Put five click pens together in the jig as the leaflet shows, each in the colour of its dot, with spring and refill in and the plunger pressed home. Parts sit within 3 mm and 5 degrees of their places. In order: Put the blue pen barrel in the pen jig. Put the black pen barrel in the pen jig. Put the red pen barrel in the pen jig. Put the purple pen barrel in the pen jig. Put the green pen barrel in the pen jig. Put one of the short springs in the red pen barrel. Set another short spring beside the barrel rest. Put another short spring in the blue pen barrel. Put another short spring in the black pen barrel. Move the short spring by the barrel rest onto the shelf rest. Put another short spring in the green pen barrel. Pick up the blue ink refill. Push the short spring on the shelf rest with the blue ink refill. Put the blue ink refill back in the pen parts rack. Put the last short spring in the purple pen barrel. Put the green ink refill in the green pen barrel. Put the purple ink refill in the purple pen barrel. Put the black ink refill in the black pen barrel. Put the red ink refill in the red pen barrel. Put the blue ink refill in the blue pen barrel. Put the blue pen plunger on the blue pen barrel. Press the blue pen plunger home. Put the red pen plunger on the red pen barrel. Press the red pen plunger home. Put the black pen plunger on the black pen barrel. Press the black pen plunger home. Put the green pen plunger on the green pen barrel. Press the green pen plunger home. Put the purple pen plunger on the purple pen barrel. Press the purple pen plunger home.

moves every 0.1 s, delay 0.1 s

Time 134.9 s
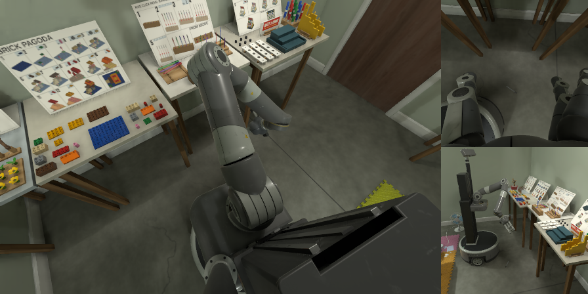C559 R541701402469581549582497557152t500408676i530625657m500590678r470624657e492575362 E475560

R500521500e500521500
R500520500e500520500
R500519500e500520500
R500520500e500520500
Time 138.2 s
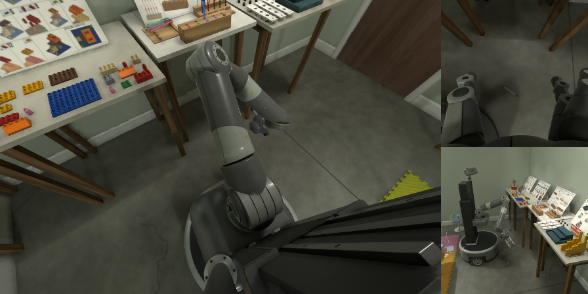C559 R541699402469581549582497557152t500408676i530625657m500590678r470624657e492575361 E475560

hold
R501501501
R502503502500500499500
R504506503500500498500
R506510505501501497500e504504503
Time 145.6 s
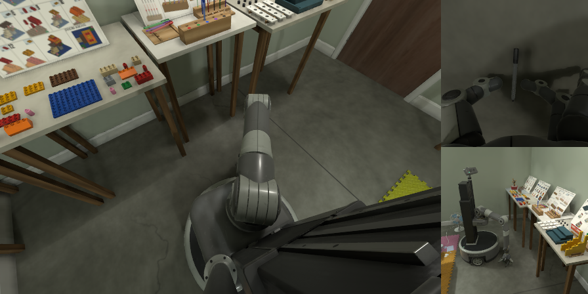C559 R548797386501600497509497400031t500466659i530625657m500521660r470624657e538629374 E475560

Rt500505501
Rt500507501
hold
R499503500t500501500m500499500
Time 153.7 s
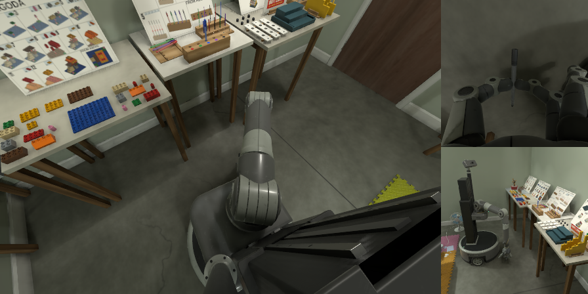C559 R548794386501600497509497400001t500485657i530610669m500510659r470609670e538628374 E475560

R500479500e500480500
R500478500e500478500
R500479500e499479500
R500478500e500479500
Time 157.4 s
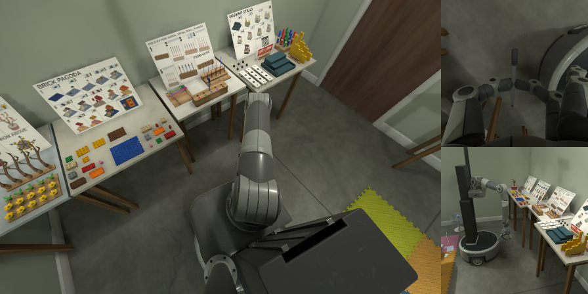C559 R548796386501600497509497400001t500485657i530610669m500510659r470609670e538628374 E475560

R500491500e500491500
R500484500e500484500
R500477500e501477500
R500474500e501474500
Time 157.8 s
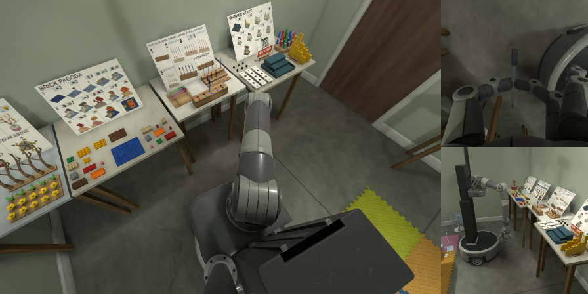C559 R548795386501600497509497400001t500485657i530610669m500510659r470609670e538628374 E475560

R500476500e500476500
R500478500e499478500
R500478500e499478500
R500477499e500478500
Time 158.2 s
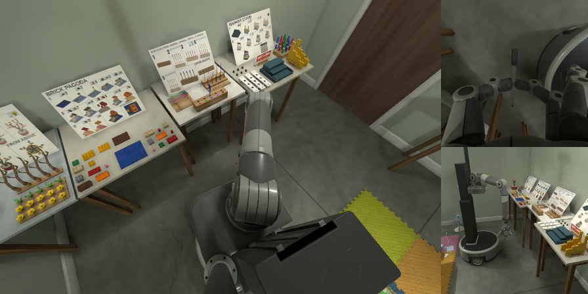C559 R548794386501600497509497400001t500485657i530610669m500510659r470609670e538627374 E475560

R500479499e500479500
R500484500e498483499
R500491500e497491500
Re500497500
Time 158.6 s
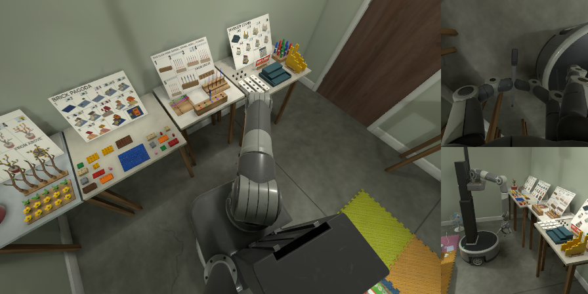C559 R548795386501600497509497400001t500485657i530610669m500510659r470609670e538628374 E475560

hold
hold
hold
R500497500
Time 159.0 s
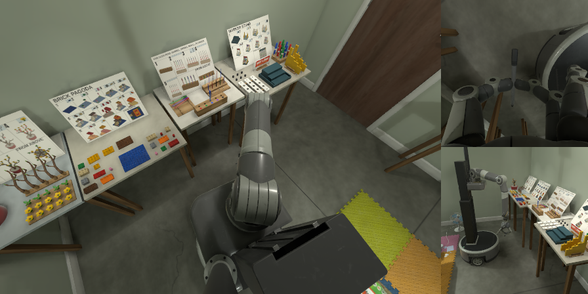C559 R548795386501600497509497400001t500485657i530610669m500510659r470609670e538628374 E475560

R500487501502498499500
R500475501503497498500
R500465501504496498500
R498461501505495498500
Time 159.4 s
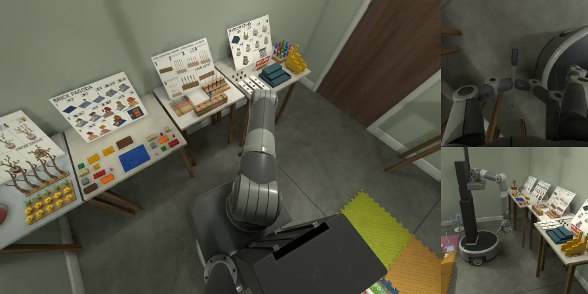C559 R548790386502600499511499401001t500485657i530610669m500510659r470609670e543622374 E475560

R498458501506494498500e532462489
R497458501506494498500e524463489
R497459501506494497500e523465487
R499460501507494497500e521468486
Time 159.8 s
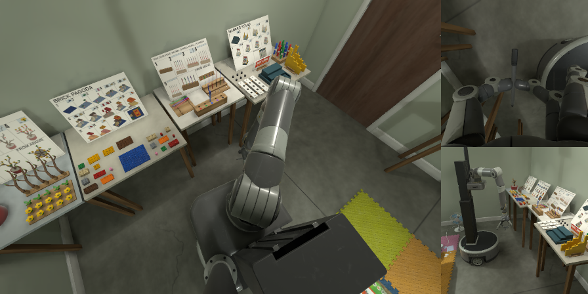C559 R547772387506599508520507402001t500485657i530610669m500510659r470609670e557606369 E475560

R499462502508492497500e519471485
R498464503508491496500e517475485
R497469504509492496500e515480487
R497473506509492496500e512485489
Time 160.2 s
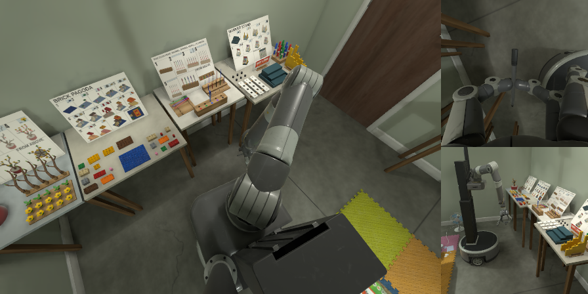C559 R547755389510597521532517407001t500485657i530610669m500510659r470609670e566592363 E475560

R497477506509491496500e511489490
R497478506509491496500
R496478506510491496500
R497480506510491496500
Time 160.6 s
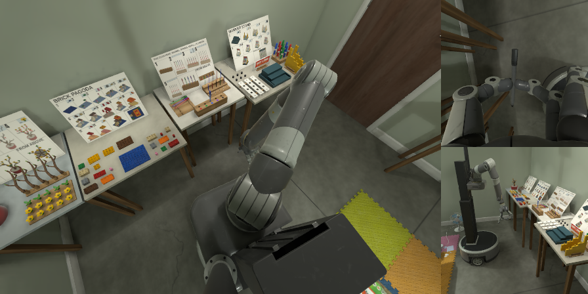C559 R546744392512593535545526415001t500485657i530610669m500510659r470609670e570586358 E475560

R497481506509491496500
R496482506509492496500
R496484506510492496500
R497485506510491496500
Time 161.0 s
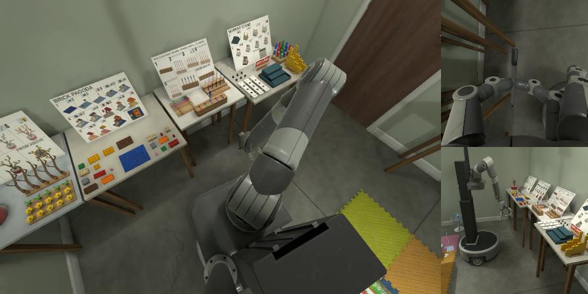C559 R544735395512586549558534426001t500485657i530610669m500510659r470609670e573583355 E475560

R497485506509491496500
R497485506509491496500
R497486506509491496500
R498486506510491496500
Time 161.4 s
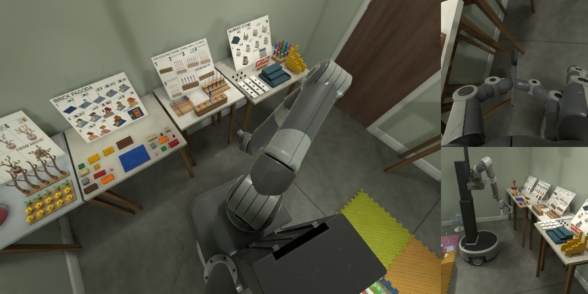C559 R543729398510579561568539438001t500485657i530610669m500510659r470609670e576583353 E475560

R498486506510491496500
R497487506509492496500
R497487506509492496500
R497488506510491496500
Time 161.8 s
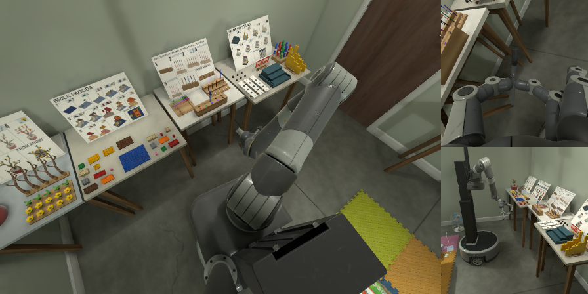C559 R542721402505568573579542456001t500485657i530610669m500510659r470609670e579584351 E475560

R498488507510491496500
R499487507509491496500
R498487507509491496500
R497488507510491496500
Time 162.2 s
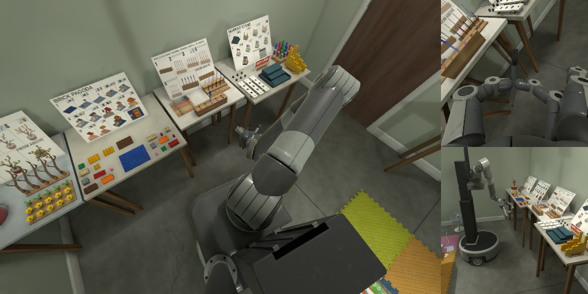C559 R541715405498557582587541473001t500485657i530610669m500510659r470609670e582585350 E475560

R497488507510491496500
R498487507509491496500
R498487508509491496500e500500500
R497487509509491496500e499501501
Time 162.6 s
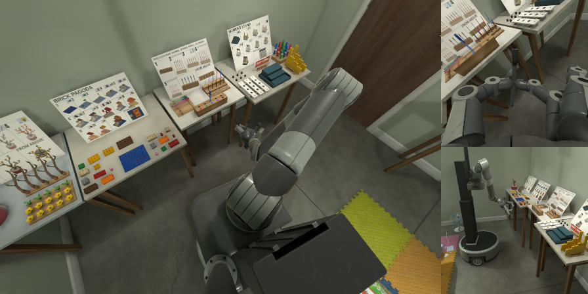C559 R539709409490545589592538491001t500485657i530610669m500510659r470609670e584586349 E475560

R496488509509491496500e500502501
R496488509509492496500e500503501
R496488510510492497500e500503501
R496488510510491496500e500502501
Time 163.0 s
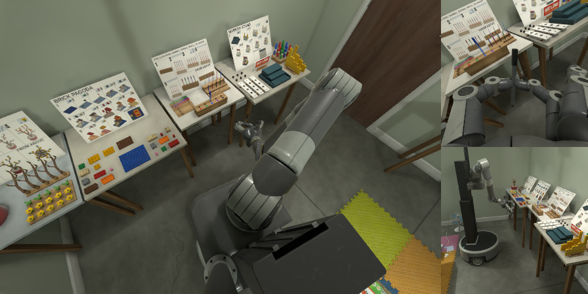C559 R537704413481534592594532508001t500485657i530610669m500510659r470609670e583587349 E475560

R497488510509491496500t500502500m500495497
R497488510509491496500
R496489510509491496500
R496490510509491496500
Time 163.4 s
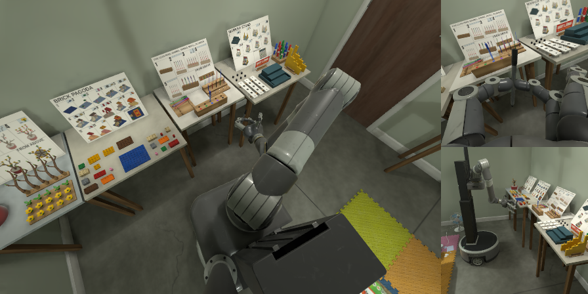C559 R536699417471524593594525523001t500485658i530610669m500509659r470609670e583587350 E475560

R497490510509491496500
R497490510509491496500
R497491510509491496500
R497491509509492496500
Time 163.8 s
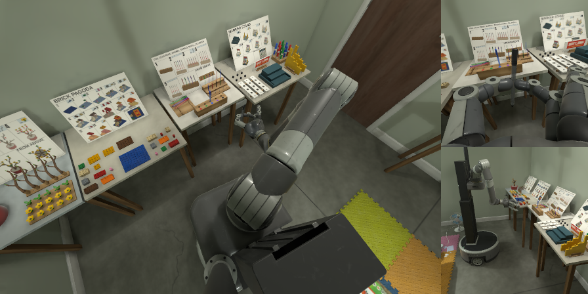C559 R533693422458512590590513540001t500485658i530610669m500509659r470609670e582588351 E475560

R498492509508493497500
R498493508507494497500
R498495507506494498500
R499496505504495498500
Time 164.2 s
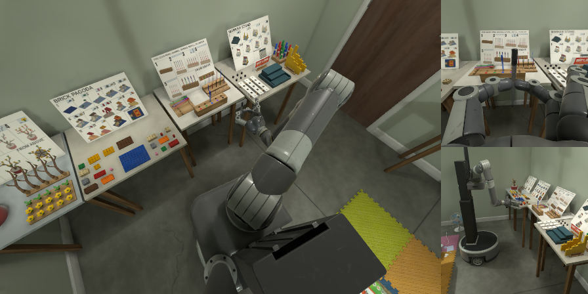C559 R532689426449504586586503551001t500485658i530610669m500509659r470609670e581589352 E475560

R500497503502498499500
hold
hold
hold
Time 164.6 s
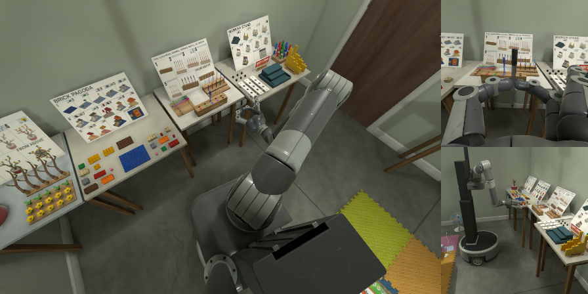C559 R531688427445501583583499555001t500485658i530610669m500509659r470609670e581590352 E475560

B503500500
B513500500
B526500500
B539500500
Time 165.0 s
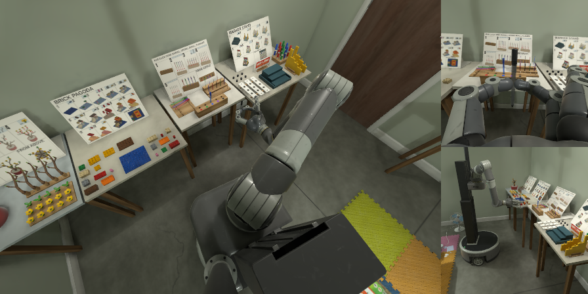C559 R531687428445501584584500555001t500485658i530610669m500509659r470609670e581590352 E475560

B549500501
B556500501
B560500501
B560500501
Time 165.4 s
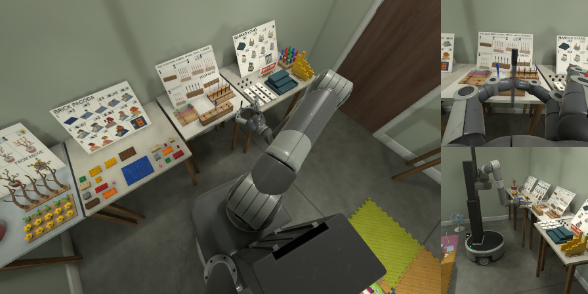C559 R531688427445501584584500555001t500485658i530610669m500509659r470609670e582590349 E475560

B557500501
B552500500
B543500500
B531500500
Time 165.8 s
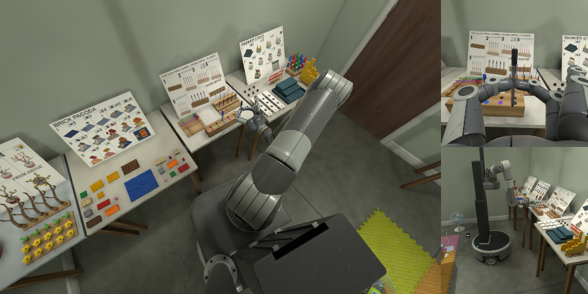C559 R531688427445501583583500555001t500485658i530610669m500509659r470609670e582590350 E475560

B517500500
hold
hold
hold
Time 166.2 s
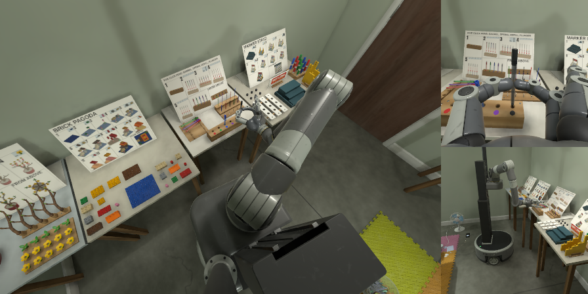C559 R531688427445501583583500555001t500485658i530610669m500509659r470609670e581590352 E475560

hold
hold
hold
hold
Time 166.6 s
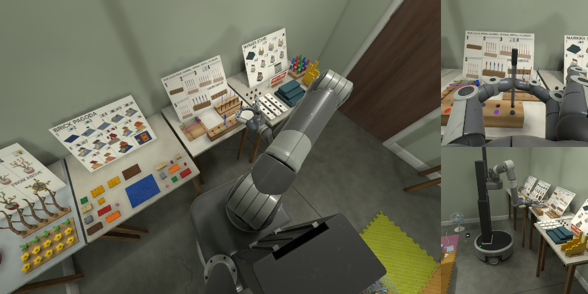C559 R531688427445501584584500555001t500485658i530610669m500509659r470609670e581590352 E475560

hold
hold
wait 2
R498501503
R496503506t500503498m500496498
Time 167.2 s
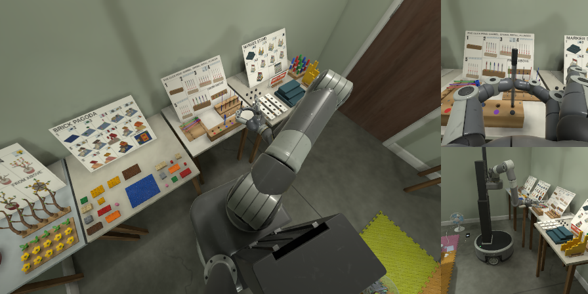C559 R531688427445501584584500555001t500485658i530610669m500509659r470609670e581590352 E475560

R494506508
R494507508
R494508508
R494508508
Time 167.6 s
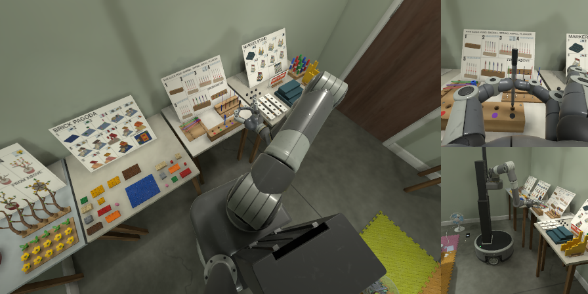C559 R529690431445501583583500555001t500485658i530610669m500510660r470609670e580593354 E475560

R494509506
R496509505
R498507503500501499500
R499506502
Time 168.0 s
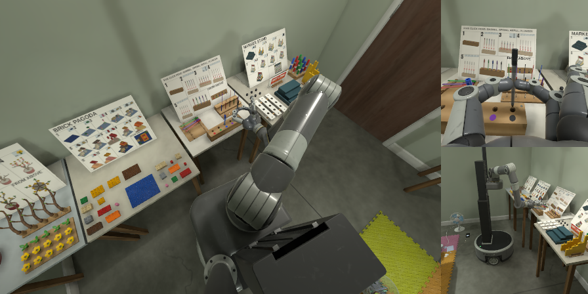C559 R527694434445501584584499555001t500485658i530610669m500510660r470609670e579597356 E475560

R498505501500500500500
R498505501
hold
hold
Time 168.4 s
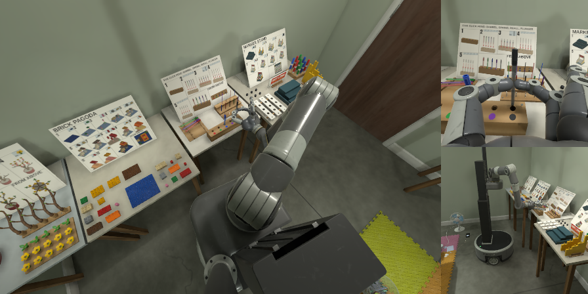C559 R526696434445501584584499555001t500485658i530610669m500510660r470609670e578599357 E475560

hold
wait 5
R501502500
R501505500
R501508500
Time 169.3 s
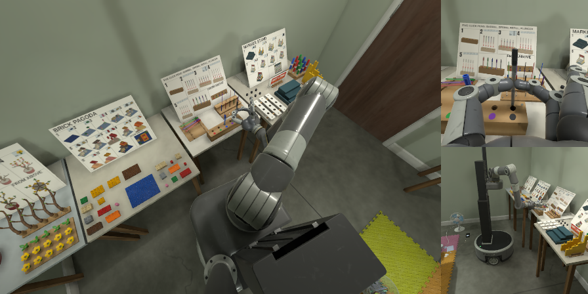C559 R526697434445501584584499555001t500485658i530610669m500510660r470609670e578600357 E475560

R501508500
R500508500
R500508500
R500508500
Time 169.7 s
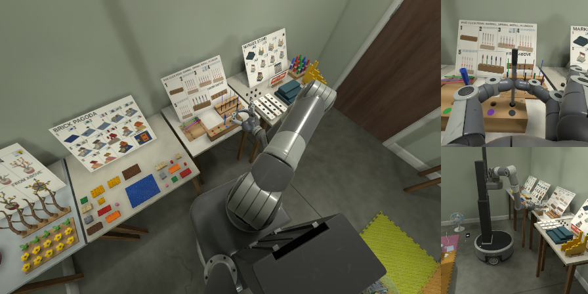C559 R527700434445501584584499555001t500485658i530610669m500510660r470609670e579603357 E475560

R500507500
R500507500
R500508500
R500508500
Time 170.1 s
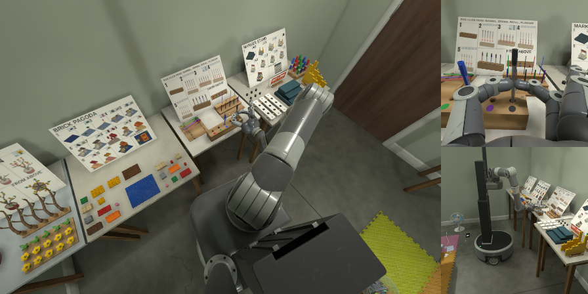C559 R527703434445501584584499555001t500485658i530610669m500510660r470609670e579606358 E475560

R500507501e497507503
R500506501
R500506500
R500506500
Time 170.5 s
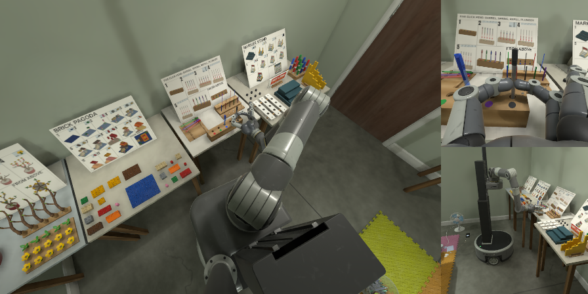C559 R527707434445501584584499555001t500485658i530610669m500510660r470609670e578610359 E475560

R500504500
R500502500
hold
hold
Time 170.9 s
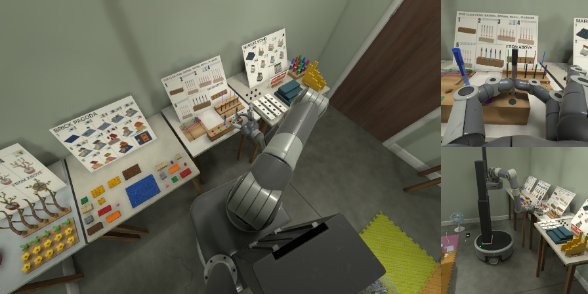C559 R527709434445501584584499555001t500485658i530610669m500510660r470609670e578612359 E475560

R500501500
R499503499
hold
hold
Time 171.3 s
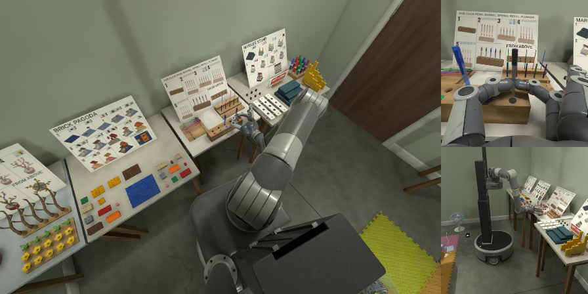C559 R526710434445501584584499555001t500485658i530610669m500510660r470609670e578612359 E475560

hold
Rt500501499m500498499
Rt500499500m500500501
Rt500498500m500502500
Rt500497500m500503500
hold
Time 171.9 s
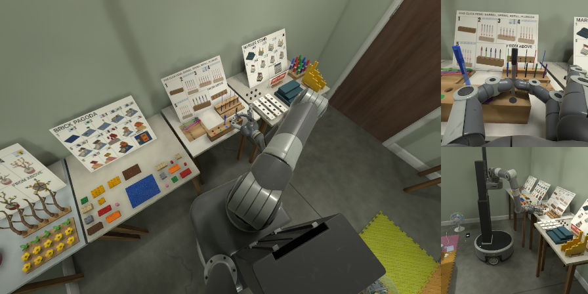C559 R527710434445501584584499555002t500484658i530610669m500510660r470609670e578613359 E475560

Rt500499500i500507495m500503500r500508494
Ri500509493r500510493
Rt500501500i500509493m500502500r500513490
Rr500509492
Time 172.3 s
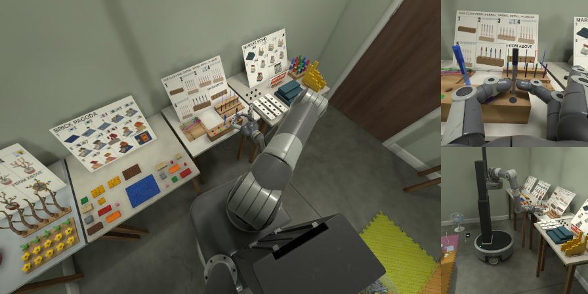C559 R526710434445501584584499555007t500483658i530615665m500513660r470614666e578613359 E475560

Ri500505496r500506494
Ri500505496r500503497
Ri500505496r500505496
Ri500505495
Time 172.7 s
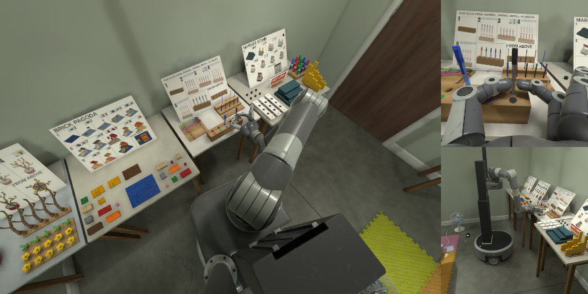C559 R526710434445501584584499555007t500483658i530619662m500514660r470619662e578613359 E475560

hold
Ri500504496
R502499498i500503497
R508495489i500503497
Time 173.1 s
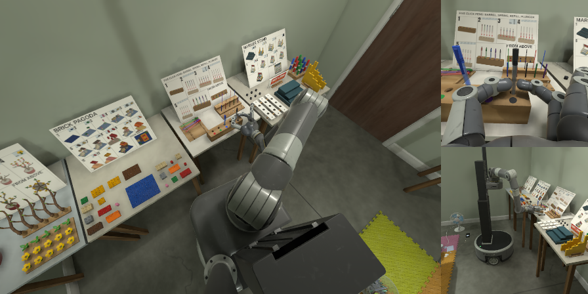C559 R526710434445501584584499555007t500483658i530620661m500514660r470624657e578613359 E475560

R513490479499501500500
R510479475497502501500i500503497
R503469476495503502500i500503497e504461490
R494465481492505502500i500503497
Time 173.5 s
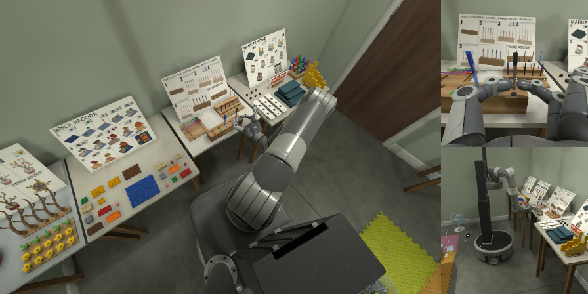C559 R530707428446503584584500554007t500483658i530619662m500514660r470625657e582606355 E475560

R489465485490507502500i500503497
R485471489489508503500
R483478490488508503500i500505496
R480480492488508503500
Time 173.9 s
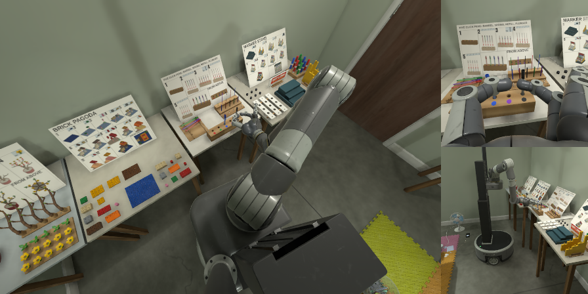C559 R527690420456514588590511543007t500483658i530616665m500514660r470625657e579584351 E475560

R479480492488508503500
R478482491488508503500i500505496
R477485491488508503500i500505496e475467496
R477488491488508503500e473469496
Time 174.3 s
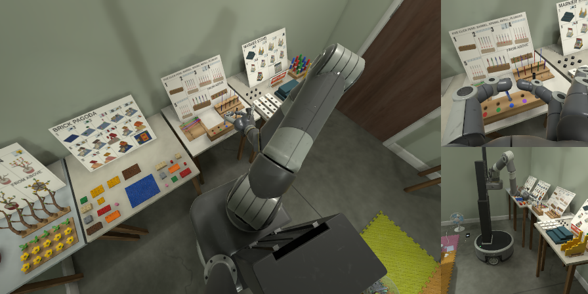C559 R519683416466529589593522528007t500483658i530621660m500514660r470625657e571568348 E475560

R477490490488508503500e472471494
R478493491488508503500
R478494493488508503500i500502498
R477496494487509503500
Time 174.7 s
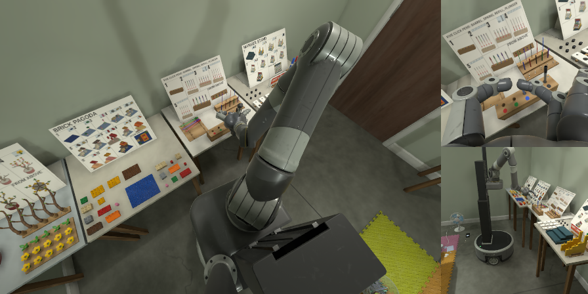C559 R509679411475544586594531512007t500483658i530623659m500514660r470625657e560556346 E475560

R476499494487509502500
R475500495488508502500i500503497
R474500497488508503500
R474501499487508503500
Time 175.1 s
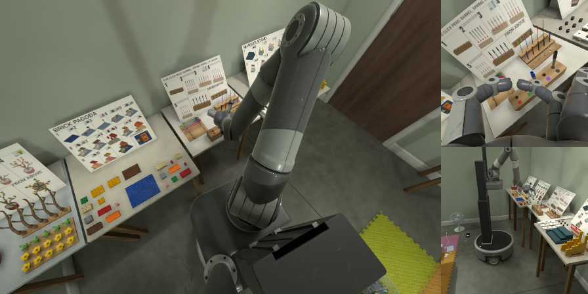C559 R499679409484559579593535493007t500483658i530623659m500514660r470625657e546547343 E475560

R474501499487508502500
R475501501487508502500
R476500502487509503500
R477501503488508503500
